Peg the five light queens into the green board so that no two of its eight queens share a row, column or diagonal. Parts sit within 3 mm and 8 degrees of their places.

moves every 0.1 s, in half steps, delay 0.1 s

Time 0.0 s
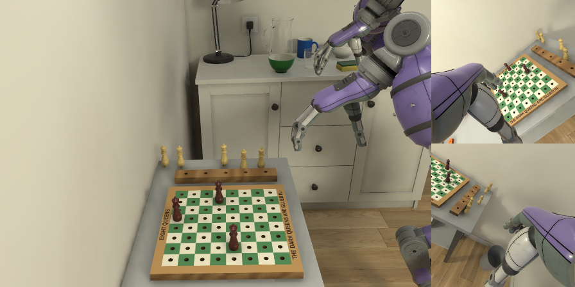C528 R585582509500600500401500513096t515488623i521606624m504606625r487607622e623574568 L551584408500600500599500487096t515512623i521394624m504394625r487393622e599591361

hold
B505500500
B517500500
B533500500
B546500500
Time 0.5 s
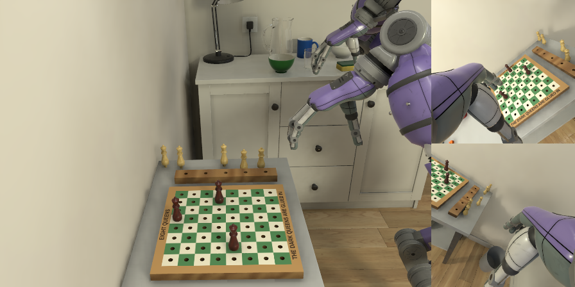C528 R581582509499600500401499513096t515488623i521606624m504606625r487607622e621574568 L547583409499600500599501487096t515512623i521394624m504394625r487393622e596591361

B553500501
B555500501
B549500500
B537500500
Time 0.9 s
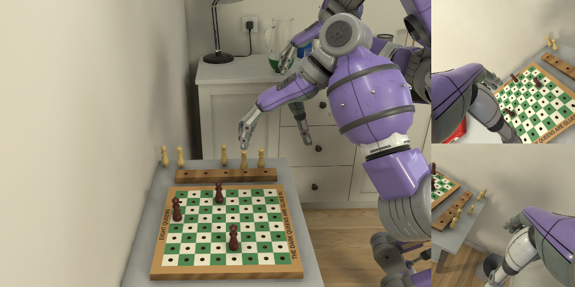C528 R557582512500600500401500513096t515488623i521606624m504606625r487607622e598574571 L523584412500600500599500487096t515512623i521394624m504394625r487393622e574591364

B523500500
B508500500
hold
hold
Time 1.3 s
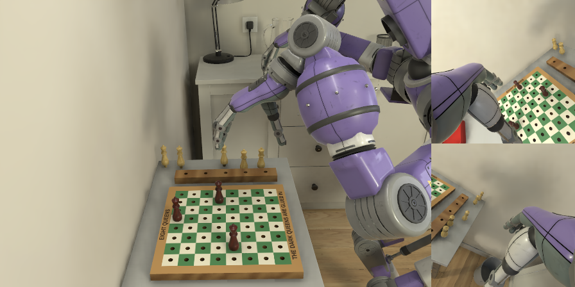C528 R549582513500600500401500513096t515488623i521606624m504606625r487607622e587574572 L514584413500600500599500487096t515512623i521394624m504394625r487393622e563591365

hold
hold
hold
hold
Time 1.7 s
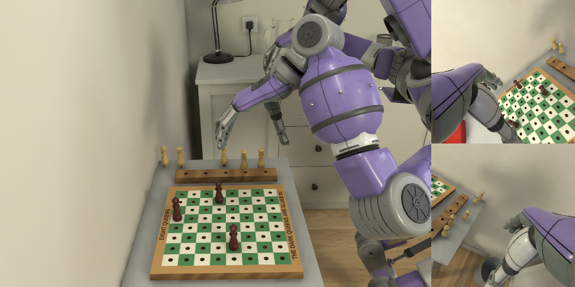C528 R549582513500600500401500513096t515488623i521606624m504606625r487607622e588574572 L515584413500600500599500487096t515512623i521394624m504394625r487393622e563591365

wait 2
Li501500500r500513502
Li502500500m501500500r501546492
Li502500500m502500500r502561468
Lm502500500r502548450
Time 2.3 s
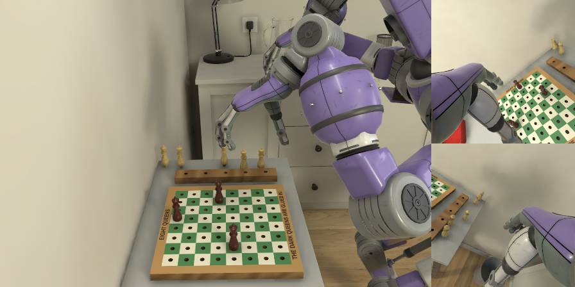C528 R549582513500600500401500513096t515488623i521606624m504606625r487607622e588574572 L515584413500600500599500487096t515512623i523395624m505394625r488427619e563591365

Lr502520459
hold
Lr501501493
Lt500499500i500503501m500501500r500499495
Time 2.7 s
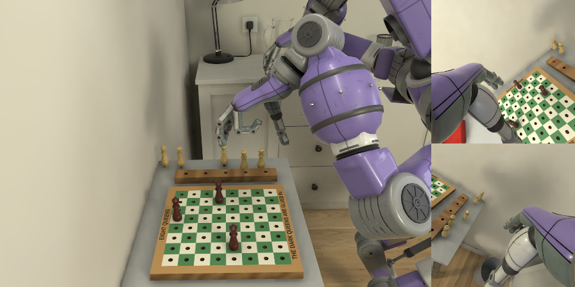C528 R549582513500600500401500513096t515488623i521606624m504606625r487607622e588574572 L515584413500600500599500487096t515512623i523394624m506394625r490461570e563591365

L498504512500504500500t500494501i500510501m500507500r500499496e500498500
L496512529500512502500t500489501i500514501m500512500e502494498
L491522552500520502500t500485501i501512500m500512500e500490498
L488530572501528504500t500487500i501511500m500512500e496486503
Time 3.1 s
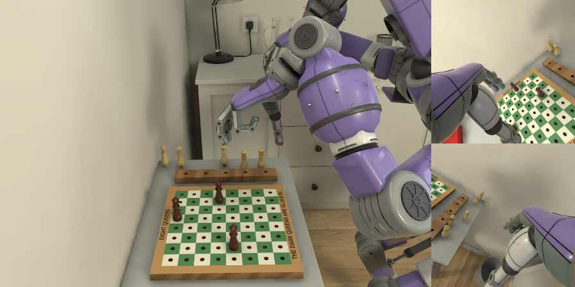C528 R549582513500600500401500513096t515488623i521606624m504606625r487607622e588574572 L515586417499600500598501481083t515503624i523407626m506403625r490460566e563590365

L486534585501534504500t500488500i500511500m500512500e486494518
L485536591501538504500t500487500i500511500m500512500e476510534
L485538593501538504500t500487500i500511500m500512500e473522540
L485538591501536504500t500489500i500511500m500512500
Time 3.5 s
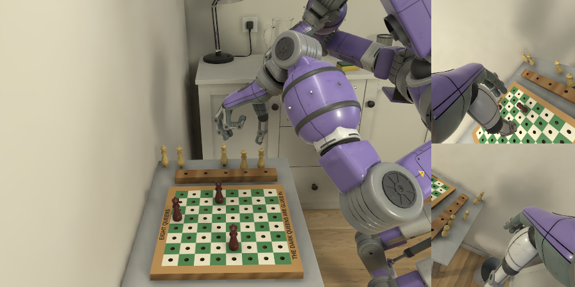C528 R549582513500600500401500513096t515488623i521606624m504606625r487607622e588574572 L511593435497600500590503457052t515487624i524421626m506418625r490460566e560590369

L485538593503536506500t500492500i500506500m500507500
L485536591503536506500t500498500i500504500m500505500
L485536593501538504500t500497500m500503500
L485538591501536504500t500497499i500504499m500503499r500500499
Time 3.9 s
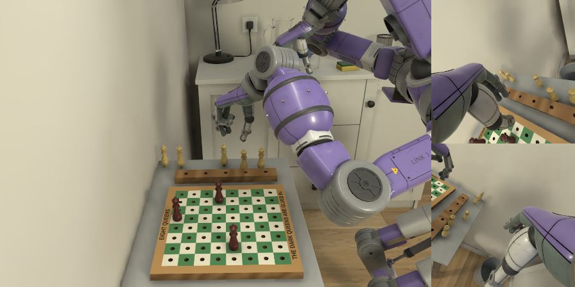C528 R549582513500600500401500513096t515488623i521606624m504606625r487607622e588574572 L507602458494600502572506431034t515478624i524430626m506429625r490460566e553596383

L485540593501536506500t500501500i500500499m500501500
L484542589501536506500t500499500i500499500
L485546583501536504500
L488550574501534504500t500499500r500500501
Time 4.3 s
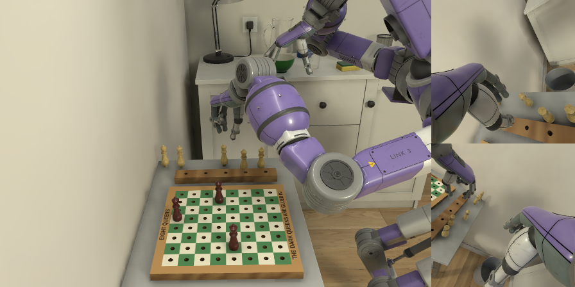C528 R549582513500600500401500513096t515488623i521606624m504606625r487607622e588574572 L503612478492600503550507414032t515476624i524430625m506430625r490460566e549600397

L491546554503526504500
L496538531502514502500
L498524512500506502500
hold
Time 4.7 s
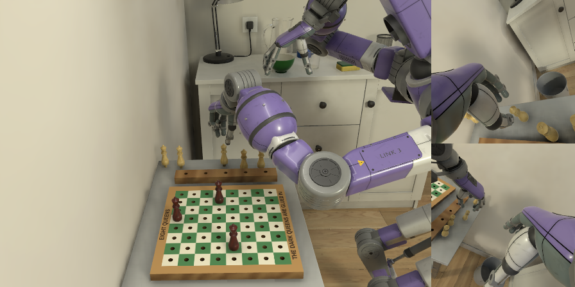C528 R549582513500600500401500513096t515488623i521606624m504606625r487607622e588574572 L502620486490599505538508408031t515476624i524430625m506430625r490460566e548604403

hold
hold
hold
L500510500
L502520500
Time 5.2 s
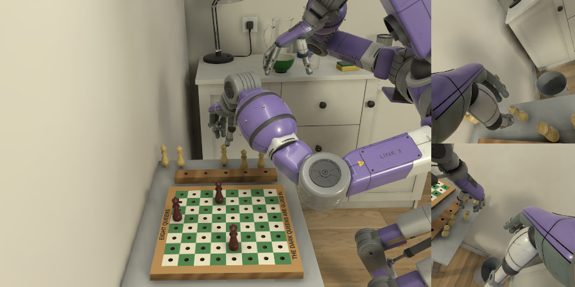C528 R549582513500600500401500513096t515488623i521606624m504606625r487607622e588574572 L502620486490599505538509408031t515476624i524430625m506430625r490460566e548604403

L502528500
L500532500
L500530500
L500522500
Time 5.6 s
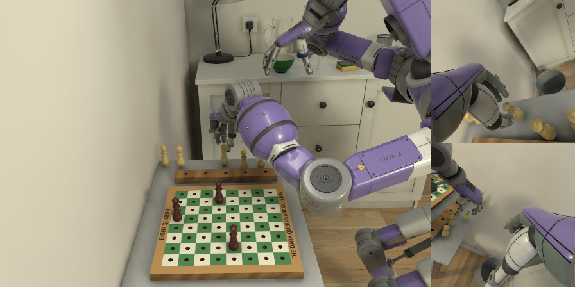C528 R549582513500600500401500513096t515488623i521606624m504606625r487607622e588574572 L502626486490599505538509408031t515476624i524430625m506430625r490460566e549607402

hold
hold
hold
L500500500
Lt500498500i500503500m500503500
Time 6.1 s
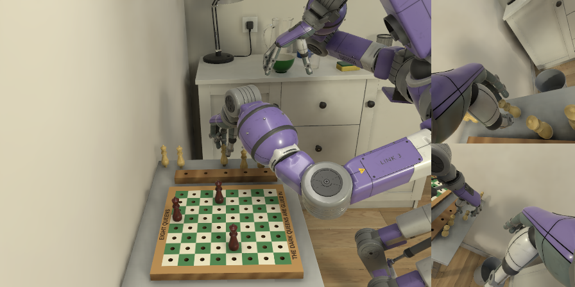C528 R549582513500600500401500513096t515488623i521606624m504606625r487607622e588574572 L502628486490599505538509408031t515476624i524430625m506430625r490460566e550609402

Lt500495500i500505500m500505500
Li500505500m500505500
Lt500496500i500505500m500505500
Lt500496500i500505500m500505500
Lt500496500i500505500m500505500
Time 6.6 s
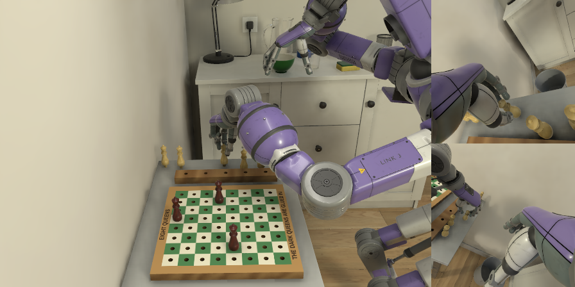C528 R549582513500600500401500513096t515488623i521606624m504606625r487607622e588574572 L502629486490599505538509408020t515471624i524436625m506436625r490460566e550609402

Lt500496500i500505500m500505500
Lt500496500i500506500m500505500
Lt500496500i500506500m500505500
Lt500496500i500506500m500505500
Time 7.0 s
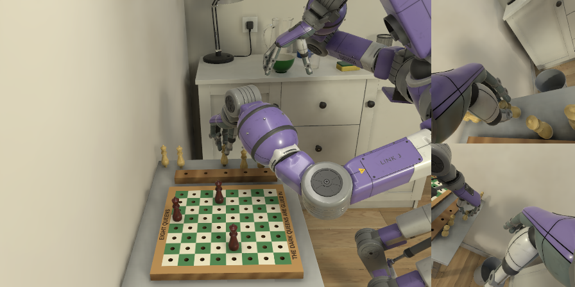C528 R549582513500600500401500513096t515488623i521606624m504606625r487607622e588574572 L502629486490599505538509408010t515467624i524442626m506442626r490460566e550609402

Lt499500500i500502500
Lt500495499i499502499m500502499r500500499
Lt501490497i498503498m500503497r500500497
Lt501492498i499502499m500502498
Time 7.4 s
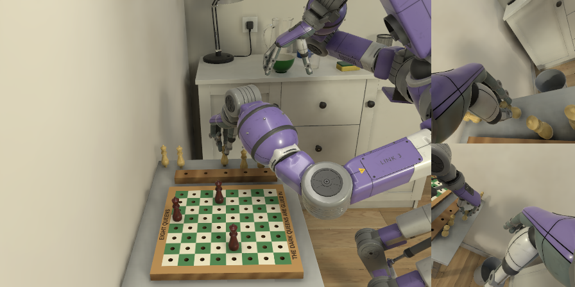C528 R549582513500600500401500513096t515488623i521606624m504606625r487607622e588574572 L502628486490599505538509408006t515466625i524445626m506445626r490460566e550609402

Lt501494498i499503499r500500497
L500496500r500500497
L500484500r500500497
L502466498m500504498r500500497
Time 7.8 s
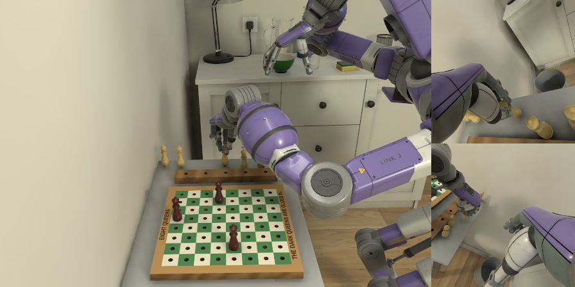C528 R549582513500600500401500513096t515488623i521606624m504606625r487607622e588574572 L502628486490599505538508408005t515465624i524445626m506444625r490460562e550609402

L504446485t500494498i499504498r500499498
L508434471r500499498
L513436448
L518454427r500499498
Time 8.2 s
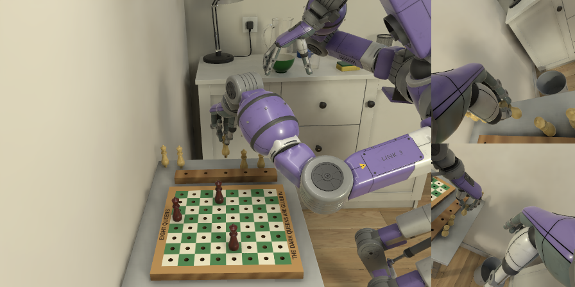C528 R549582513500600500401500513096t515488623i521606624m504606625r487607622e588574572 L503617483490599505538509408005t515465624i523445625m506444625r490459559e549604400

L520476414t501493498
L524498410t501492498
L523512408r500499499
L522520410
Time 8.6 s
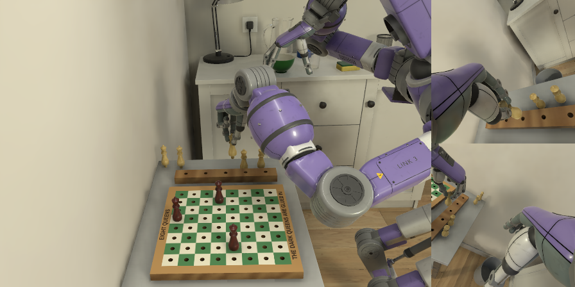C528 R549582513500600500401500513096t515488623i521606624m504606625r487607622e588574572 L508612463489599505538509408005t515465624i523445625m506444625r490458557e555604381

L521530418498502498500
L519538433
L510538456
L503530479
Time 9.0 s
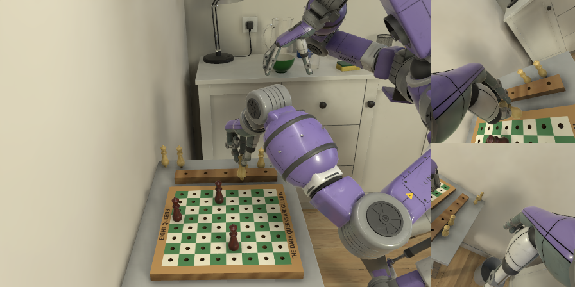C528 R549582513500600500401500513096t515488623i521606624m504606625r487607622e588574572 L513618446490599505538508408005t515464624i524445625m506444625r490457556e564608369

L501518494
hold
L500500500
hold
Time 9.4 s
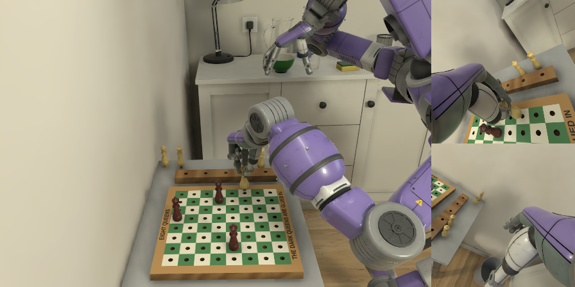C528 R549582513500600500401500513096t515488623i521606624m504606625r487607622e588574572 L513621445490599504538508408005t515464624i524445625m506444625r490457556e565609368

L500500500
L500504500
L502510500e503498494
L502512500
L500512500
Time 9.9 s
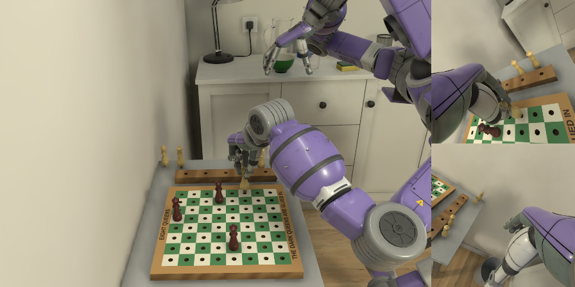C528 R549582513500600500401500513096t515488623i521606624m504606625r487607622e588574572 L513623445490599504538508408005t515464624i524445625m506444625r490457556e566608368

L500508500
hold
hold
L500506500
L500512500
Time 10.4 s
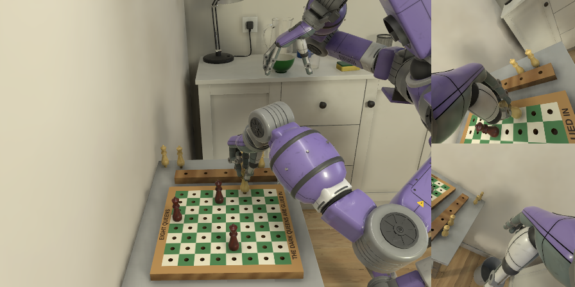C528 R549582513500600500401500513096t515488623i521606624m504606625r487607622e588574572 L513624445490599504538508408005t515464624i524445625m506444625r490457556e566609367

L500512500
L500508500
L500504500
hold
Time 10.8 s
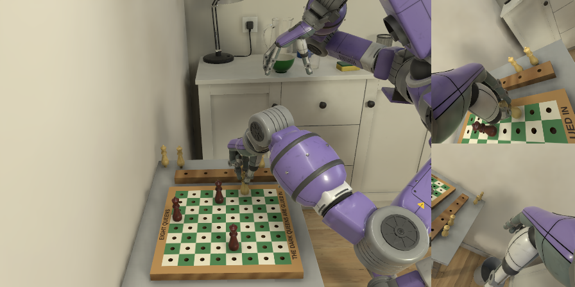C528 R549582513500600500401500513096t515488623i521606624m504606625r487607622e588574572 L513626445490599504538508408005t515464624i524445625m506444625r490457556e567610367

hold
Lt501494498i500503499r500500499
Lt500498500i500501500m500501500r500500499
L500500500t500501500i500499500m500499500r500500501
Lt500501500i499499500m500498500r500500501
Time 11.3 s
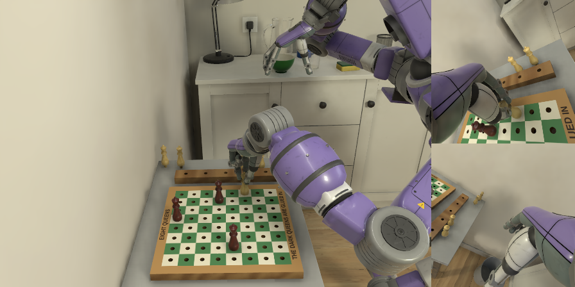C528 R549582513500600500401500513096t515488623i521606624m504606625r487607622e588574572 L513626445490599504538508408005t515465624i524445625m506444625r490457556e567610367

Lt500502500i500498500m500498500
Lt500502500i500497500m500497500
Lt500506500i500493500m500494500r500501501
Lt500510500i500488500m500489500r500502505
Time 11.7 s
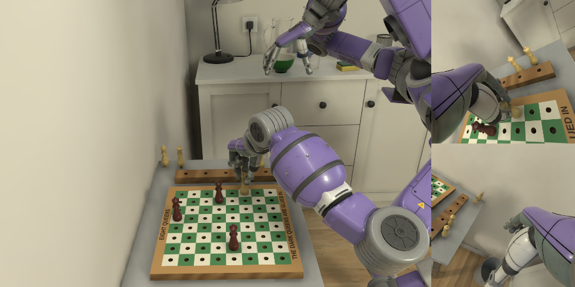C528 R549582513500600500401500513096t515488623i521606624m504606625r487607622e588574572 L513627445490599504538508408010t515467624i524442625m506441626r490457557e567610367

Lt500508500r500501505
Lr500501506
Lr500501505
hold
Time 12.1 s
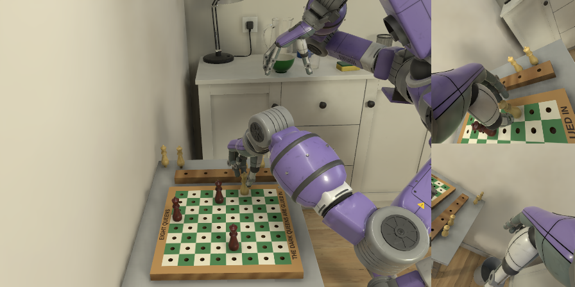C528 R549582513500600500401500513096t515488623i521606624m504606625r487607622e588574572 L513627445490599504538508408030t515476624i524431625m506431626r490459562e567610367

L500496500
L500480502
L501462510
L503448534
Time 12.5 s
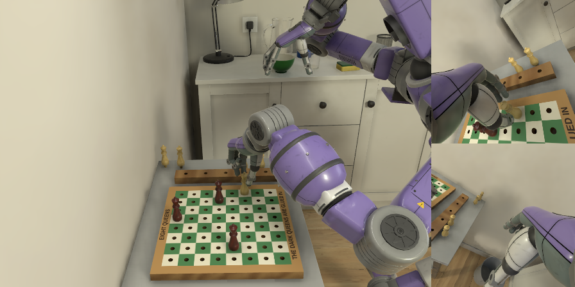C528 R549582513500600500401500513096t515488623i521606624m504606625r487607622e588574572 L513625445490599504538508408031t515476624i524430625m506430626r490460566e566609367

L504442560
L506460586
L508486600
L509506604502500500500
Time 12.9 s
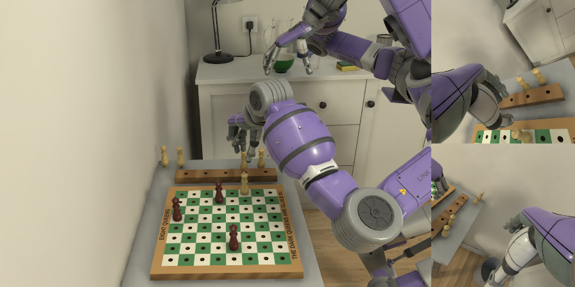C528 R549582513500600500401500513096t515488623i521606624m504606625r487607622e588574572 L514614460490599504538508408031t515476624i524430625m506430626r490460566e555605382

L509518590
L506526560
L502528528
L501520510
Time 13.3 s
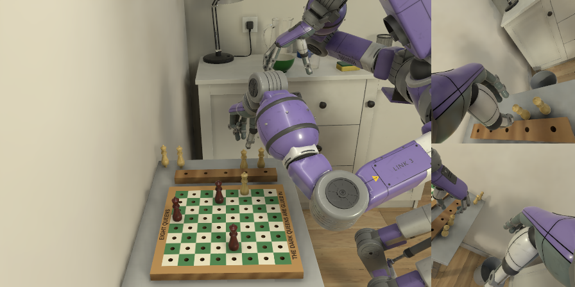C528 R549582513500600500401500513096t515488623i521606624m504606625r487607622e588574572 L515618476491599505538508408031t515476624i524430625m506430626r490460566e552608391

hold
hold
hold
L500510498
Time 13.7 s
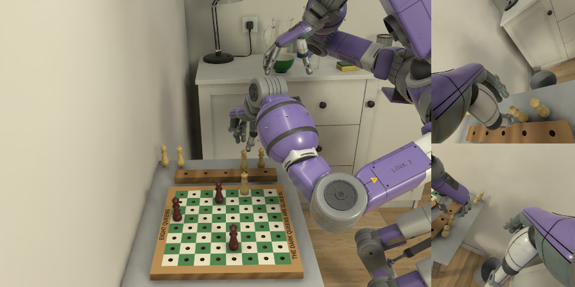C528 R549582513500600500401500513096t515488623i521606624m504606625r487607622e588574572 L515620477490599505538508408031t515476624i524430625m506430626r490460566e552608391

L500520498
L500530500500498502500
L500534500
L500530500
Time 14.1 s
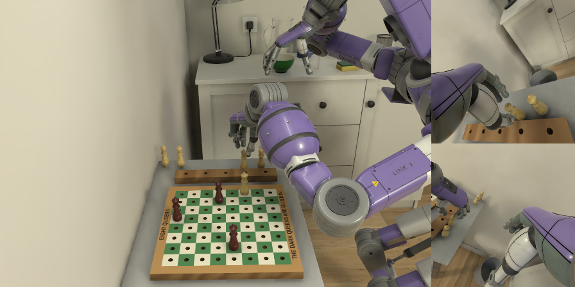C528 R549582513500600500401500513096t515488623i521606624m504606625r487607622e588574572 L515626477490599505538509408031t515476624i524430625m506430626r490460566e554612390

L500520500
L500512500
hold
hold
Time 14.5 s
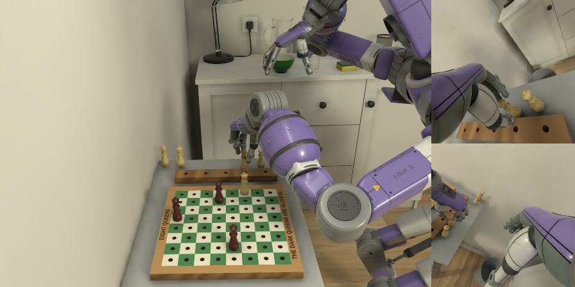C528 R549582513500600500401500513096t515488623i521606624m504606625r487607622e588574572 L515629477490599505538509408031t515476624i524430625m506430626r490460566e555613390

Lt500497500i500503500m500504500
Lt500494500i500505500m500506500
Li500505500m500506500
Lt500495500i500505500m500506500
Lt500496500i500505500m500506500
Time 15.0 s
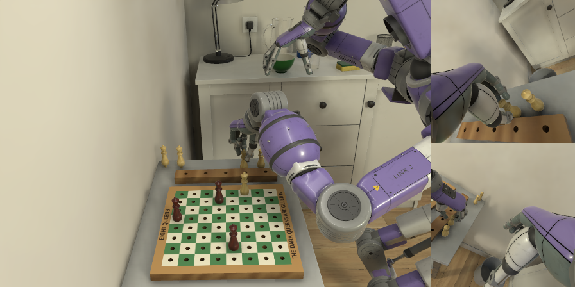C528 R549582513500600500401500513096t515488623i521606624m504606625r487607622e588574572 L515629477490599505538509408020t515471624i524435625m506436626r490460566e555613390

Lt500496500i500505500m500506500
Lt500496500i500506500m500506500
Lt500495500i500506500m500506500
Lt500495500i500506500m500506500
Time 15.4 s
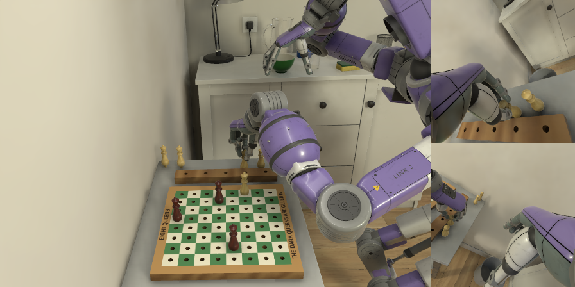C528 R549582513500600500401500513096t515488623i521606624m504606625r487607622e588574572 L515629477490599505538509408008t515466624i524442626m506444626r490460566e555613390

Lt500498499i500502499m500502499
Lt500494498i499503499m500503498r500500499
Lt501490497i499503498m499504497r500500497
hold
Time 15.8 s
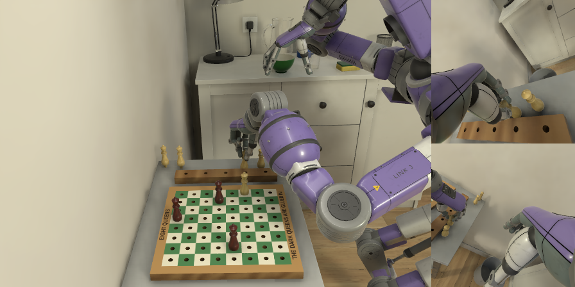C528 R549582513500600500401500513096t515488623i521606624m504606625r487607622e588574572 L515629477490599505538509408006t515465624i524444626m507445626r490460565e555613390

Li499505498m500506497r500500497
Lm500506497r500500497
hold
Lr500500497
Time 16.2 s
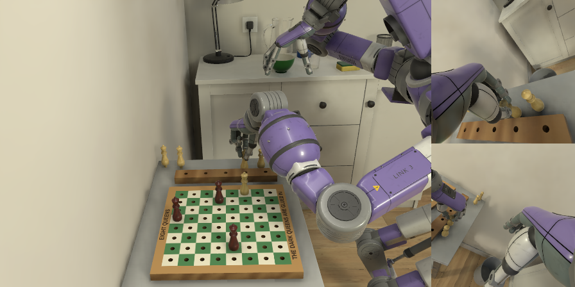C528 R549582513500600500401500513096t515488623i521606624m504606625r487607622e588574572 L515629477490599505538509408005t515464624i524444625m506445626r490460561e555613390

L500496500
L500482498r500499497e495484497
L501464496
L502444486
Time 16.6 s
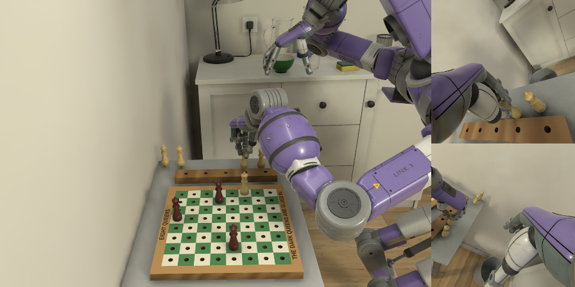C528 R549582513500600500401500513096t515488623i521606624m504606625r487607622e588574572 L515626477489599505539509408004t515464624i524444625m506445626r490459558e554612390

L502426469r500499499
L505426447500500498500
L508438428
L508454412r500499499
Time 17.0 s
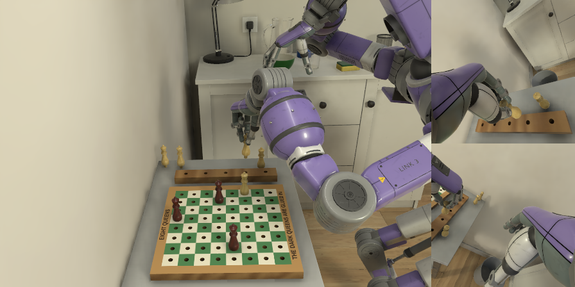C528 R549582513500600500401500513096t515488623i521606624m504606625r487607622e588574572 L517610466490599505539509408004t515464624i524444625m506446626r490458556e554603383

L509472406
L508486402
L508496400500502498500
L507512404
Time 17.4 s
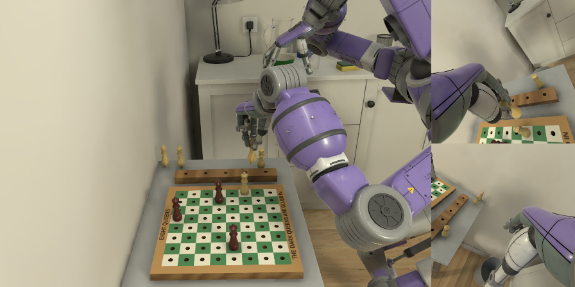C528 R549582513500600500401500513096t515488623i521606624m504606625r487607622e588574572 L519605447490599505538509408004t515464624i524444625m506446626r490457556e560602372

L508532410498500498500
L507554432
L504566457e549514461
L501558478500500498500e535510475
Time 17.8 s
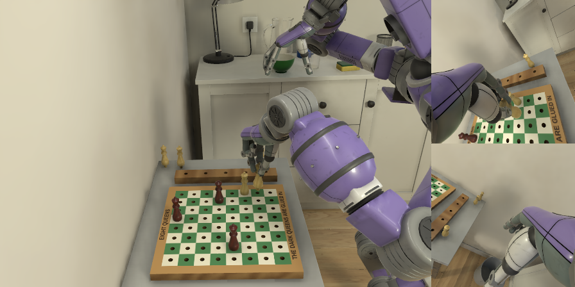C528 R549582513500600500401500513096t515488623i521606624m504606625r487607622e588574572 L520614430491599505538508408004t515464624i524444625m506446626r490457556e573604358

L501542492e518506487
L500520500
hold
L500500500
